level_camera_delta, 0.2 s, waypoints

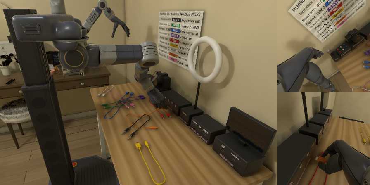R 163 521 902, 46 87 17, 35 0 -94, 6, tips 17 32 124, 16 60 125, 7 45 63, -10 42 56, -22 42 51. L -137 154 1332, 0 100 0, -96 0 -29, 96, tips 15 12 123, 21 -106 124, 4 -106 125, -13 -107 122, -28 -104 102. Base. Camera 567, 0 43 91, 100 0 0

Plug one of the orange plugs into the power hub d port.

R504503503500499500494t501518495i503482493m500500500r500500500l501499501 L500501499500500500500 B500500500
